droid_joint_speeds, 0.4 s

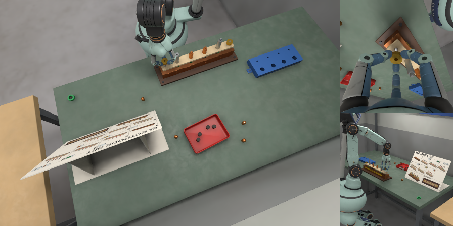R joints 15 -16 129 10 58 -140, 265 -43 115, -1 10 -99, -50 86 9, 24, tips 0 -19 146, 16 10 146, -19 10 146. Torso joints 166. Base. Camera 716 -91 760, -30 4 -95, 19 98 -2

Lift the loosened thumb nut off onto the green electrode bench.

[-0.12, 0.02, -0.17, 0.00, 0.03, 1.11, 0.94, 0.000, -0.006, 0.003, 0.007, 0.003, 0.003, -0.007, 0.007, 0.008, 0.000, 0.000, 0.000, 0.000]
